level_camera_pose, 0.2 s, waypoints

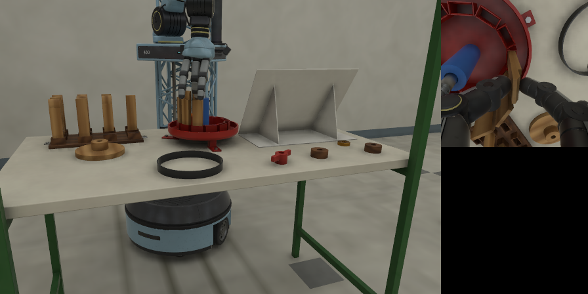R -71 136 1132, -2 100 -8, -18 -8 -98, 8, tips 0 -16 176, 30 95 177, 0 15 178, -30 94 176. Base. Camera 1063, 0 28 96, 100 -2 0
R482534533498600492482492402008t500500500i500500500m500500500r500500500 B500500500

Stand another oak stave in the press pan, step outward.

R482531533498600492482492402021t500492500i500514492m500507500r500516492
